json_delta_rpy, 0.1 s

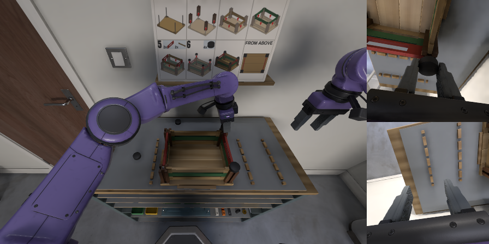R 431 -429 253, 0 0 -100, 2 100 0, 59. L 513 -191 162, -1 -26 -97, 100 -2 0, 35. Base. Camera 130 -1 593, 69 -1 -72, -1 -100 0

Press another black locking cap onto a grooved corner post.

{"left": {"position": {"x": 0.2, "y": 0.2, "z": -2.8}, "grip": 0.00}}
